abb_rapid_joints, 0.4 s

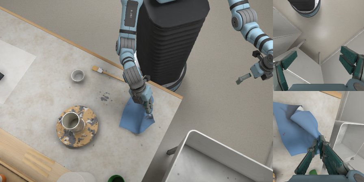R joints 47 22 81 32 -107 41, 544 -299 1000, 36 20 -91, 56 74 38, 5. L joints 68 0 46 0 -114 0, 552 212 1003, 0 0 -100, 0 100 0, 120. Torso joints 381. Camera 800 -428 1998, -33 10 -94, 28 96 0
T_ROB_R: MoveAbsJ [46.9,21.7,81.0,32.2,-107.0,41.3], vmax, fine, tool0;
T_ROB_R: g_MoveTo 4.8;
T_ROB_L: MoveAbsJ [67.8,0.0,45.8,0.0,-113.6,0.0], vmax, fine, tool0;
T_ROB_L: g_MoveTo 120.0;
Set_torso [380.5];

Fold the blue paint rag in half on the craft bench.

T_ROB_R: MoveAbsJ [41.1,28.6,84.7,44.7,-100.2,44.0], vmax, fine, tool0;
T_ROB_R: g_MoveTo 4.3;
T_ROB_L: MoveAbsJ [67.6,-0.2,46.4,-0.1,-114.0,0.1], vmax, fine, tool0;
